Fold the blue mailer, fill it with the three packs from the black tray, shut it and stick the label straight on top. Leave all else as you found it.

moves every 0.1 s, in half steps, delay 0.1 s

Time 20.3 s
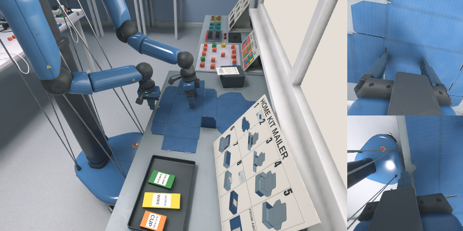C543 R466672445503598518598500483000e397597396 L519672455518598497482500402090e441594493

hold
hold
hold
R512506498
R521510497 L497526503
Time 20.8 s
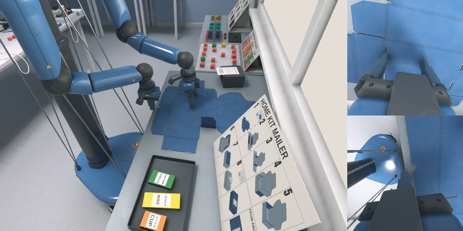C543 R467673445503598518598500483000e398597396 L519672455518598497482500402090e441594493

R521508497
R521506497
R521506497
R517504499
R513500500
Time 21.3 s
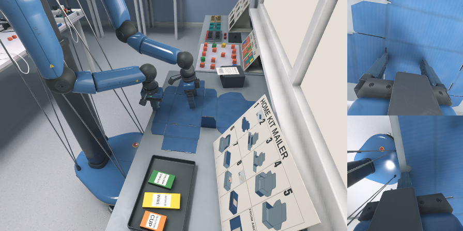C543 R470673444502598517598501483000e400597398 L519672455519598497482500402090e441594493

R514494498
R516486500
R516476500
R520468502
R524466500
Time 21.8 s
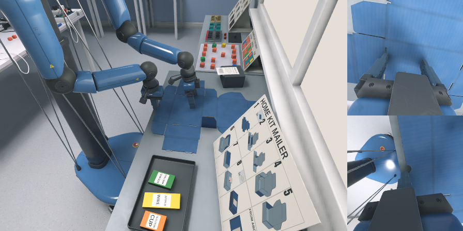C543 R470669444502598517598502483000e400597397 L519672455519598497482500402090e441594493

R531462500
R537462500
R543466498
R540474497
R508496503
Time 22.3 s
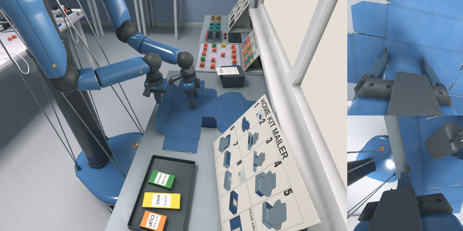C543 R476660443501599517598502482000e403597399 L519672455519598497482500402090e441594493

R472518508500498497500
R459534511
R464544507
R481550503
R497548500
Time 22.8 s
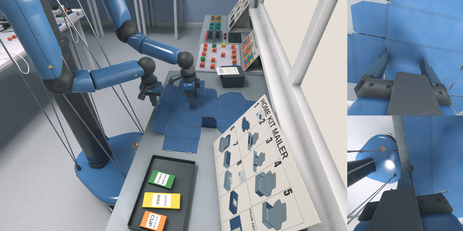C543 R469668444503599517599500483000e398597396 L519672455519598497482500402090e441594493

R514520498
R524488498
R530470495
R533464496
R539466493
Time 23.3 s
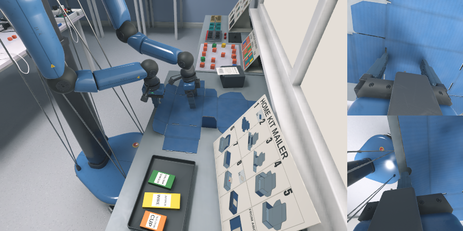C543 R473666444502598517599501483000e402597398 L519672455519598497482500402090e441594493

R549470490 L494526502
R561476476
R571484463
R569498454
R563508451
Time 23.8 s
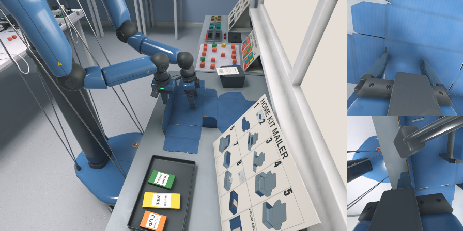C543 R487659437502598518599501484000e411597401 L519672455519598497483500402090e441594493

R553518457
R544522468
R533520480
R515514490
R475504492
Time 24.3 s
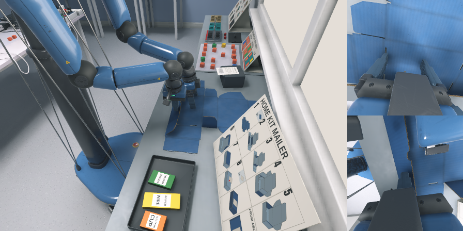C543 R496663431502598518599501483000e418595402 L519672455519598497483500402090e441594493

R434500491
R415502483
R418506472
R438516455498500494500
R459524440498500488500
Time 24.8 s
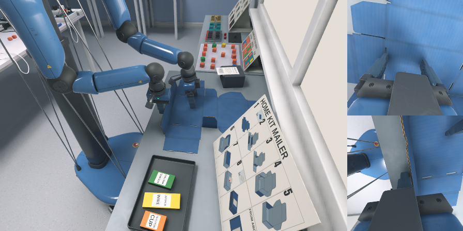C543 R477664424505598517599498483000e397597397 L519672455519598497483500402090e441594493

R477532427497500484500
R489534425497500481500
R497522453498500488500
R500508484
hold
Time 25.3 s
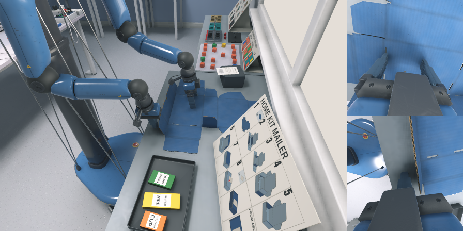C543 R473670410516597516598486483000e385596397 L519672455519598497483500402090e441594493

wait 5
R503502500
hold
hold
R528494465500498500500
R553488436
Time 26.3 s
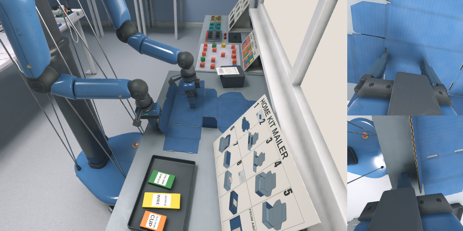C543 R473670409516598515598486484000e387596398 L519672455519598497483500402090e441594493

R566482454500498500500
R566478488
R562478521
R555482543
R550486555
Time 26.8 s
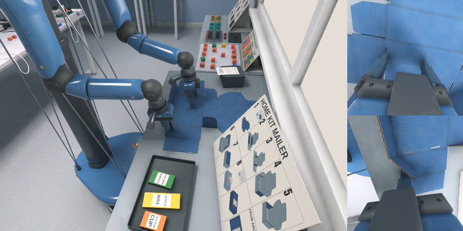C543 R489664405516597515598486485000e402597398 L519672455519598497483500402090e441594493

R545492559
R525500557
R500508552
R485512544
R479516537
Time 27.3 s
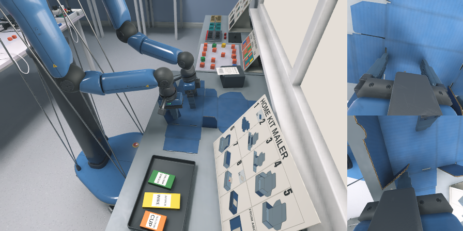C543 R495663420516598515598486485000e407597399 L519672455519598497483500402090e441594493

R476516534
R479514531
R489510518
R500506503501504502540
R519500492503528503500
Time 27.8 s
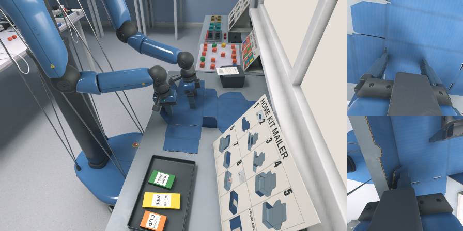C543 R489666427517597515598486484000e404597399 L519672455519598497483500402090e441594493

R537498482502554506500
R541500478504566507500
R541500478505568506500
R540498476504568505500
R540498476504568505500
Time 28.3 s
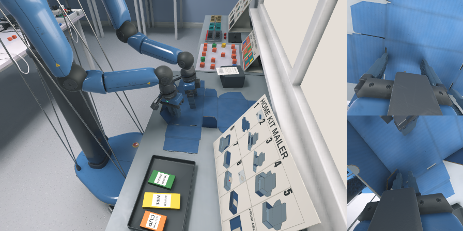C543 R499666422519598509576492436032e412597400 L519672455519598497483500402090e441594493

R540498476505568506500
R540498476505568506540
R540498476502568506540
R539500478502568506540
R539498478505566506500
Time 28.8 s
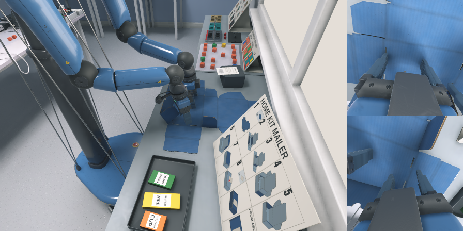C543 R509665415517599501521497402076e423594402 L519672455519598497483500402090e441594493

R533500480504562502500
R498504491502538480500
R460508500495512457500
R441516505491502447500
R444520508493500448500
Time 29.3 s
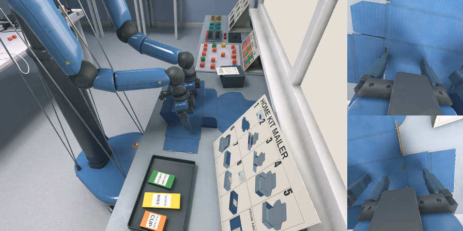C543 R508666412535594494484500401094e407597399 L519672455518598497483500402090e441594493

R467522507496498467500
R497520503
R524516498
R540510495
R542512493
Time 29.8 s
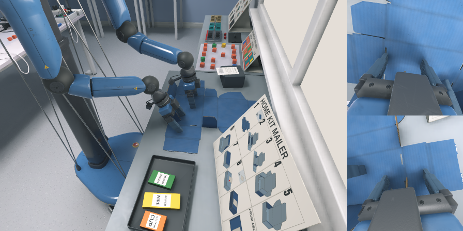C543 R505670413553585492485500401094e401597398 L519672455519598497483500402090e441594493

R538510492
R525510495
R512512498
R506522500
R504534499 L494522502501502504460
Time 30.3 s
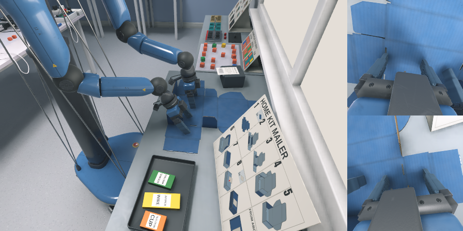C543 R510671412552585492485500401094e406597399 L519672455519598497483500402090e441594493

R504536499 L496508501501500504460
L495486504502498506460
L494450518501498507460
L490422535502498509460
L474430556502500512460
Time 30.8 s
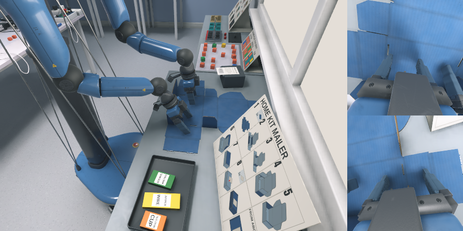C543 R510671412552585492485500401094e406597399 L517664458516599498484500401052e437595496

L464446572502500512460
L454460581502500512460
L447470579502500512460
L433486570502500509460
L424500559502500506471
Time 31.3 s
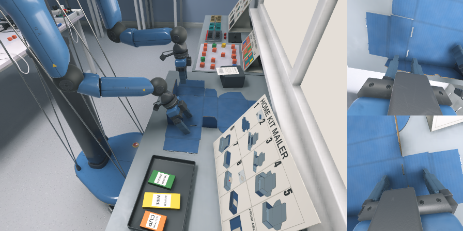C543 R510671412552585492485500401094e406597399 L503651477507600499484500401021e422597504

L428520545502500506500
L444542530502500506500
L471572509
L496588498
L524560503
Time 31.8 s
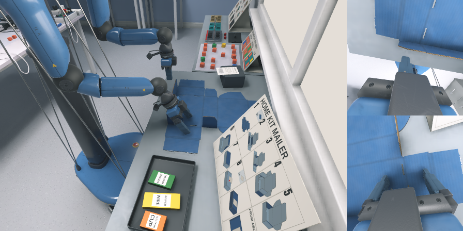C543 R510671412552585492485500401094e406597399 L488659486504600500484500401000e409596507

L547518512
L562502502
L567500483
L560500459
L550498442
